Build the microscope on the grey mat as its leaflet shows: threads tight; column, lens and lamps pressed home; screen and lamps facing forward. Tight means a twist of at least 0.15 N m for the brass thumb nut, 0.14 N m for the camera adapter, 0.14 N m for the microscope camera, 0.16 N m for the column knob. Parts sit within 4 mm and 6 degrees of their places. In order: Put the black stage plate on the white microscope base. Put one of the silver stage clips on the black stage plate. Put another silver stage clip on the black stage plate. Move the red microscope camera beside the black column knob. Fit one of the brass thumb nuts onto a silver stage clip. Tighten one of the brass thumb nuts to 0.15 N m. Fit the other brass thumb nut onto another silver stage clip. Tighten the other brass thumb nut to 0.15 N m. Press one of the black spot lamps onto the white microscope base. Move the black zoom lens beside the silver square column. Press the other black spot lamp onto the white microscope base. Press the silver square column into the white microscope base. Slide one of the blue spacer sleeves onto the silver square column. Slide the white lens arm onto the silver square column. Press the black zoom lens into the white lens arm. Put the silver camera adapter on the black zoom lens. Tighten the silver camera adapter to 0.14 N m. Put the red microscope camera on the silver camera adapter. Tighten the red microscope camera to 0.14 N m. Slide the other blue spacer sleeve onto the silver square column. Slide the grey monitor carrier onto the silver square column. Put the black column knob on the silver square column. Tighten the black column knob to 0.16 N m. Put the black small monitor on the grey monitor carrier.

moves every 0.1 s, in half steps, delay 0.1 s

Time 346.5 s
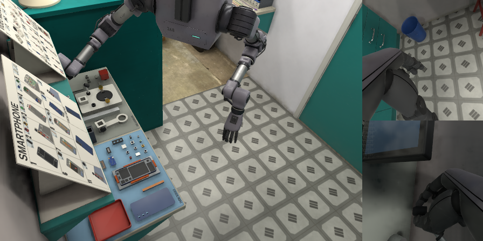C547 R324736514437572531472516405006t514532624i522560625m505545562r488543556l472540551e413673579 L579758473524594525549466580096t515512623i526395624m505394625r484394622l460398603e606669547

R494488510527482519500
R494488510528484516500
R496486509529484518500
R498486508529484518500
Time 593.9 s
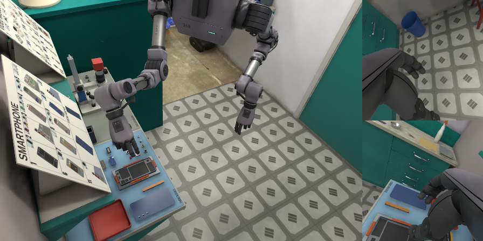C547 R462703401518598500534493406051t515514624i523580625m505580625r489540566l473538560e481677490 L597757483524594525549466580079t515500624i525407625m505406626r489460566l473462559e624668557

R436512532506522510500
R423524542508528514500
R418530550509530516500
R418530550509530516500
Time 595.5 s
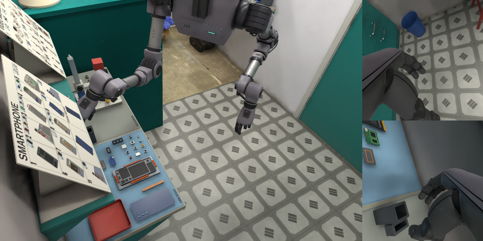C547 R399720448465593513453495412051t515514624i523580625m505580625r489540566l473538560e473698525 L597757483524594525549466580079t515500624i525407625m505406626r489460566l473462559e624668557

R441522546495520528500
R429528541496520525500
R415528537498520520500
R409528534500520512500
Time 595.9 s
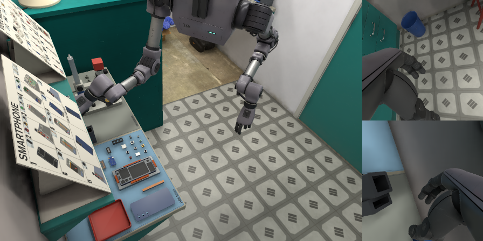C547 R384725457451586517442483421051t515514624i523580625m505580625r489540566l473538560e467699533 L597757483524594525549466580079t515500624i525407625m505406626r489460566l473462559e624668557

R408524532500522504500
R404520537499524503500
R404514541501524502500
R412512544500522500500
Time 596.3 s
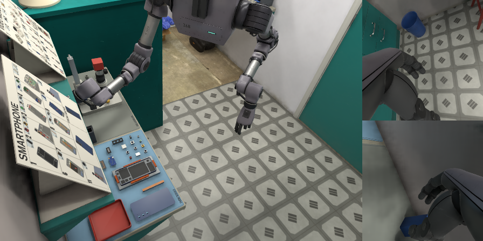C547 R363730466453584526429482432051t515514624i523580625m505580625r489540566l473538560e453695533 L597757483524594525549466580079t515500624i525407625m505406626r489460566l473462559e624668557

R433510536499518498500
R455510526499512498500
R481506511500506500500
R495502503
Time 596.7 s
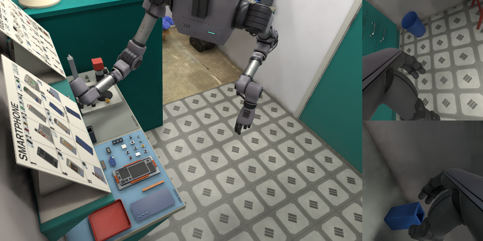C547 R352732472457585530423482439051t515514624i523580625m505580625r489540566l473538560e446692533 L597757483524594525549466580079t515500624i525407625m505406626r489460566l473462559e624668557

hold
hold
R499510503
R496518505
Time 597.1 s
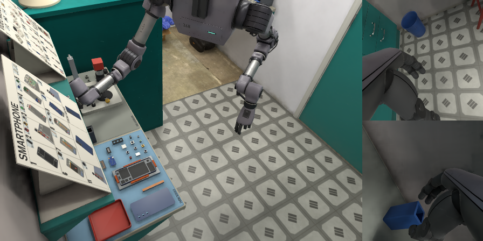C547 R352733472456585530423482439051t515514624i523580625m505580625r489540566l473538560e446692533 L597757483524594525549466580079t515500624i525407625m505406626r489460566l473462559e624668557

R496520505
R498514504500502500500t500502500i500498500m500498500
R499512503t500505500i500495500m500495500
R498508501t500505500m500495500
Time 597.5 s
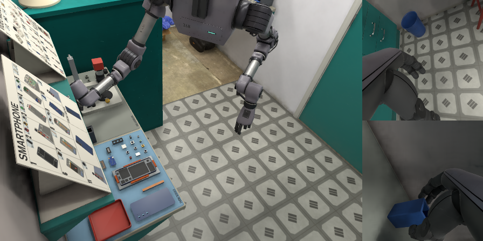C547 R352736473457585531422482440048t515515624i523578625m505578625r489540566l473538560e446692532 L597757483524594525549466580079t515500624i525407625m505406626r489460566l473462559e624668557

R498504501t500505500i500495500m500495500
Rt500504500i500495500m500495500
Rt500504500i500495500m500495500
Rt500504500i500495500m500495500
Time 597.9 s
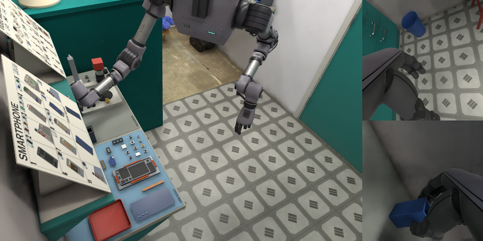C547 R351737473457585531422482440036t515521624i523572625m505572625r489540566l473538560e446691532 L597757483524594525549466580079t515500624i525407625m505406626r489460566l473462559e624668557

Rt500504500i500495500m500495500
Rt500505499i500497499m500497499
Rt501517496i499492498m500493497r500500497l500500498
Rt503529491i499488496m500488495
Rt503531490i499486496m500486495r500500497l500500497
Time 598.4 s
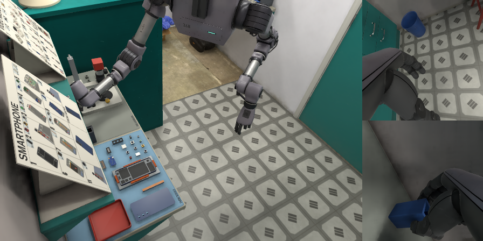C547 R351737473457585531422482440032t515522624i522569625m505569625r489540565l473538559e446691532 L597757483524594525549466580079t515500624i525407625m505406626r489460566l473462559e624668557

Rt503531490i499484496m500485495r500500497
Rr500500497l500500498
R498500501r500500497l500500498
Rt504531489m500485494r500500497l500500498
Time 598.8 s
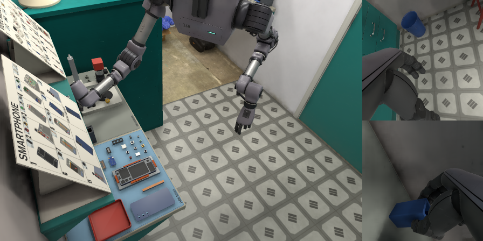C547 R351737473457585531422482440031t514523624i522569625m505569625r489540561l473538556e446691532 L597757483524594525549466580079t515500624i525407625m505406626r489460566l473462559e624668557

hold
Rr500501497l500501498
hold
R506490499
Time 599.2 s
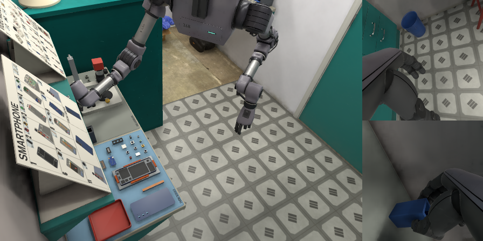C547 R351737473457585531422482440031t514524624i522569625m505569625r488541558l473538554e445691532 L597757483524594525549466580079t515500624i525407625m505406626r489460566l473462559e624668557

R516474496498500501500r500501499l500501498
R540470489498502504500
R573482483494504506500
R597496484491506505500
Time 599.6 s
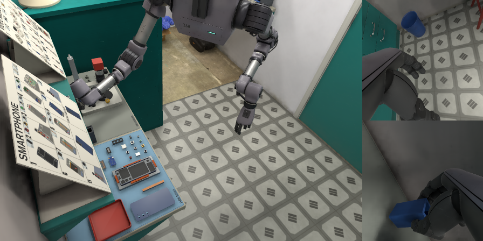C547 R357732471455584530422480441031t514524624i522569625m505569625r488542556l472539552e452695534 L597757483524594525549466580079t515500624i525407625m505406626r489460566l473462559e623669557

R602498490490510506500
R601494495490514506500
R599492501490520503500
R582494506496524498500
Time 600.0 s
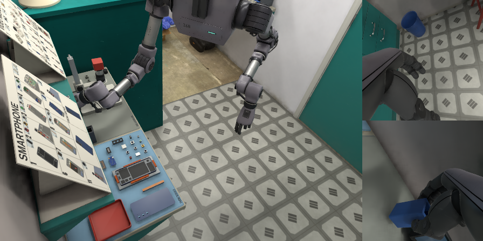C547 R379731470454585527418472449031t514524624i522569625m505569625r488542556l472539551e469700536 L597757483524594525549466580079t515500624i525407625m505406626r489460566l473462559e623669557

R548498507506528490500
R526498506510530485500
R528494500512532484500
R547496501512532489500
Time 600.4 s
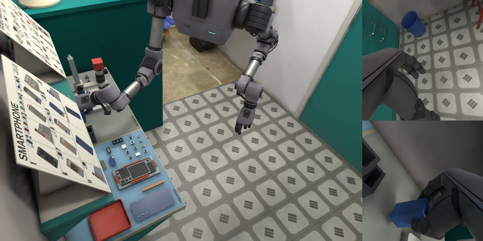C547 R390730472467587538408480467031t514524624i522569625m505569625r488542556l472539551e473699528 L597757483524594525549466580079t515500624i525407625m505406626r489460566l473462559e623668557

R565502502509534492500
R558514501505528497500
R532530500
R510532501502504499500
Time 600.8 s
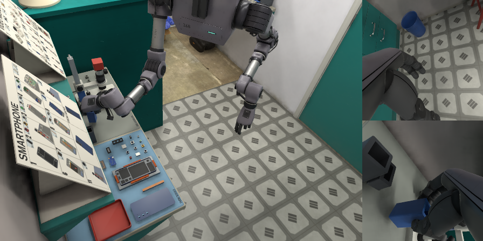C547 R403732472480586547402485486031t514524624i522569625m505569625r488542556l472539551e479698522 L597757483524594525549466580079t515500624i525407625m505406626r489460566l473462559e623668557

R503518501502502499500
hold
hold
hold
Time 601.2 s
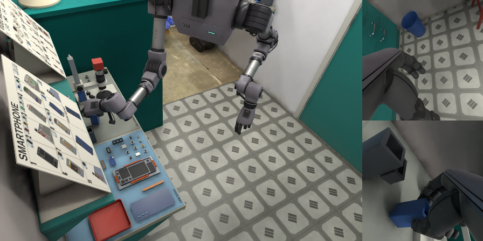C547 R403736472481585548402485487031t514524624i522569625m505569625r488542556l472539551e479698522 L597757483524594525549466580079t515500624i525407625m505406626r489460566l473462559e624668557

R498502501
R500506500
R500510500
R500510500
R500508500
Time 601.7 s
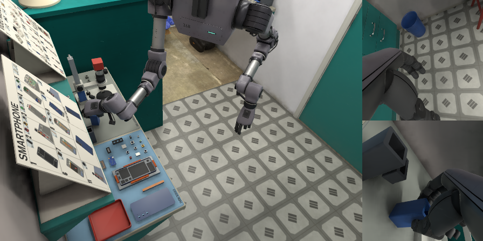C547 R403737472481585548402485487031t514524624i522569625m505569625r488542556l472539551e479698522 L597757483524594525549466580079t515500624i525407625m505406626r489460566l473462559e624668557

R500510500t505531489r500501499l500501499
R501500502
R501498502
hold
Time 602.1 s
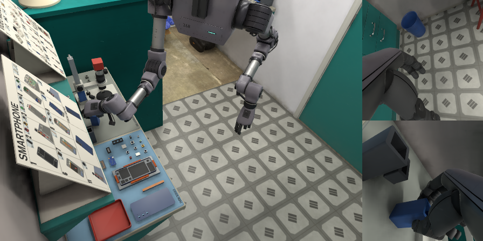C547 R403737472481585548402485487031t515523624i522569625m505569625r488543555l472540551e479698522 L597757483524594525549466580079t515500624i525407625m505406626r489460566l473462559e624669557

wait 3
Rt503518496i499491498m500492497
R500498500t500502500i500499500m500499500
Rt500499500i500501500m500501500
R502500499
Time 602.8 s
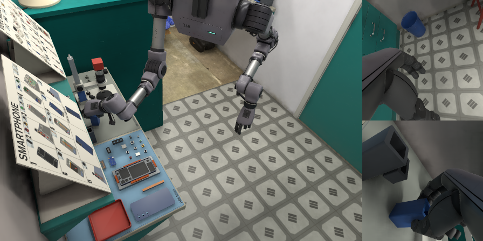C547 R403737472481585548402485487033t515522625i522569626m505569625r488543555l472540550e479698522 L597757483524594525549466580079t515500624i525407625m505406626r489460566l473462559e624668557

Rt500500499i500501500m500501500
Ri500501500m500501500
R500498500t500496500i500504500m500504500
R501494497t500493500i501508500m500508500r500498504l500498504
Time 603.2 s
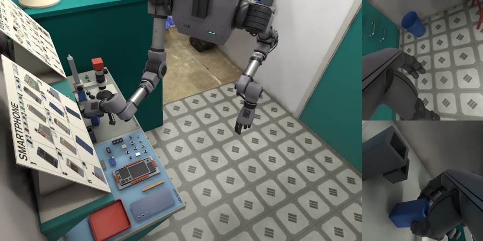C547 R403737472481585548402485487036t515521624i523571626m505571625r488543555l472540550e479698522 L597757483524594525549466580079t515500624i525407625m505406626r489460566l473462559e624668557

R501490495t500492501i501508500m500508500r500499505l501497505
R504484491t500495500r500499505l501498506
R505480488t500498500r500499506l500499505
R504478486r500499505l500500504
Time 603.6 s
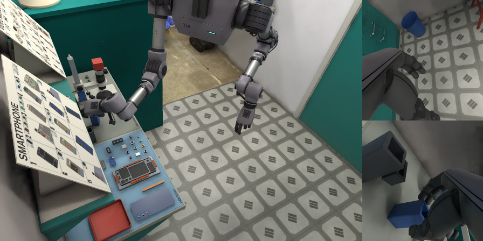C547 R404734471481585548402485487052t515513624i523579626m505580626r488541560l473538556e479697520 L597757483524594525549466580079t515500624i525407625m505406626r489460566l473462559e624668557

R502486492t500501500r500499505
hold
R501500502
hold
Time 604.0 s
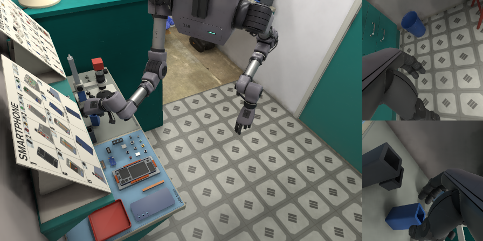C547 R404732470481585548402485487051t515514624i523580626m505580626r489540566l473538559e479697519 L597757483524594525549466580079t515500624i525407625m505406626r489460566l473462559e624668557

R501498497t500498500i500502500m500502500
R505484488496502498500
R509470476492502493500i500502500m500502500
R518468451482504489500
R526474429476508486500
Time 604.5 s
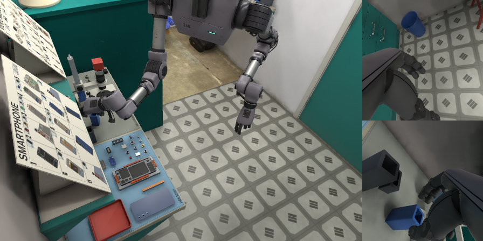C547 R406728466484588544401488489055t515512624i524582626m505582625r489540566l473538559e480695515 L597757483524594525549466580079t515500624i525407625m505406626r489460566l473462559e624668557

R528478420475508484500
R527476418475508484500
R529480421474508483500
R533488426475508480500
